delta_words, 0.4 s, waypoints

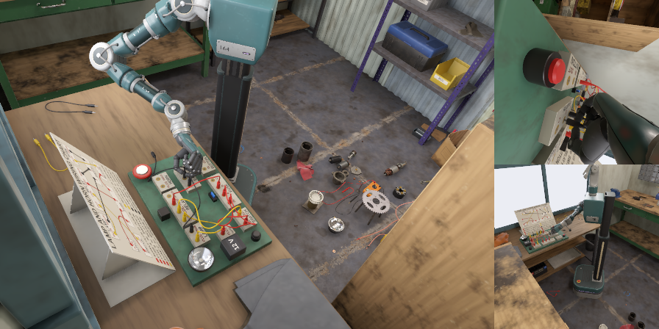R -82 946 772, -28 50 -82, 94 0 -33, 0, tips 18 34 105, 20 56 107, 7 44 72, -10 40 64, -21 40 57. Base. Camera 1791, 10 74 67, 99 -14 0

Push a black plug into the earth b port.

R right 0 close 1t501512495i502489494m500500495r500500495l500500497 B500500500
